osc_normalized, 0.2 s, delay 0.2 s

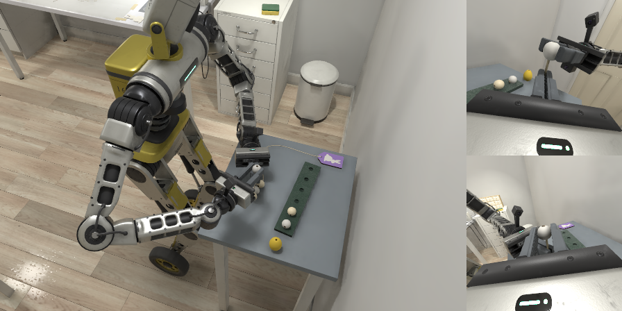R 363 -110 163, 32 95 0, 94 -32 10, 26. L 366 -107 113, 43 -90 10, -90 -43 4, 3. Base. Camera 534 -743 1021, -23 59 -77, 93 36 0

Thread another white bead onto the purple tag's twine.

[0.000, 0.000, -0.003, 0.000, 0.000, 0.000, 1.00, 0.000, 0.000, 0.000, 0.000, 0.000, 0.000, 1.00, 0.000, 0.000, 0.000]
